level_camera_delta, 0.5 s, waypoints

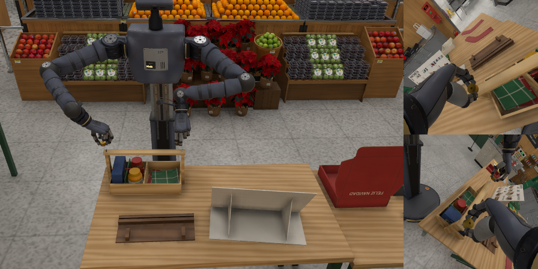R -446 975 1372, 0 100 0, 98 0 22, 19, tips 13 28 124, 24 62 125, 6 63 124, -10 43 56, -22 42 51. L -87 975 1390, 0 100 0, -8 0 100, 19, tips 16 -30 124, 24 -63 125, 6 -64 125, -10 -43 56, -22 -42 51. Base. Camera 1231, 1 56 83, 100 -2 0

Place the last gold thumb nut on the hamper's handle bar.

R504503499500460500485t503523492i498487495m501491497r500500500l500500500 L505504498500484500485t502474490i498514495m499513494r500501500l500500501 B500500500
